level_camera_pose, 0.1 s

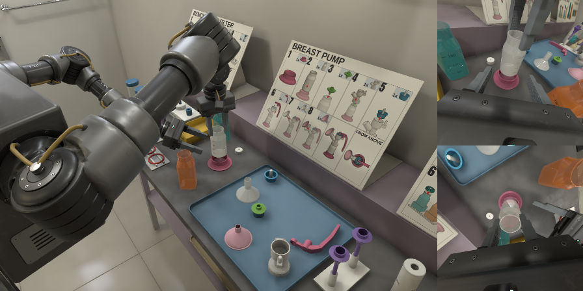R -37 569 866, 0 100 -1, -92 0 -38, 40. L -95 625 875, 91 38 -14, -15 0 -99, 75. Base. Camera 710, -3 59 81, 100 6 0
R491642466500600499408500462040 L476656469591538486485500401075 B500500500

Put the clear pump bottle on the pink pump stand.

R491643466500600499407500462030
